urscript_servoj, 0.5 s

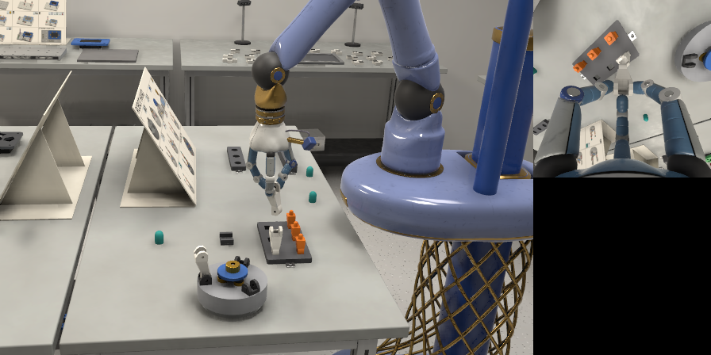R joints -28 20 -10 118 3 46 -6, 418 124 988, -5 -4 -100, 92 39 -6, 19, tips 0 -21 146, 17 13 146, -9 6 142. Torso joints 590. Base. Camera 621 1336 1526, -15 -91 -39, -99 14 4
servoj([-0.4940, 0.3537, -0.1735, 2.0536, 0.0575, 0.7998, -0.1125])
rq_move(220)
set_thumb([0.000, -0.021, 0.146])
set_index([0.017, 0.013, 0.146])
set_middle([-0.009, 0.006, 0.142])
set_torso([0.590])
set_base([0.000, 0.000, 0.0000])

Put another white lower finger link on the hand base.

servoj([-0.4483, 0.4527, 0.0349, 1.7989, -0.0286, 1.0146, -0.7212])
rq_move(247)
set_thumb([0.000, -0.013, 0.143])
set_index([0.011, 0.001, 0.142])
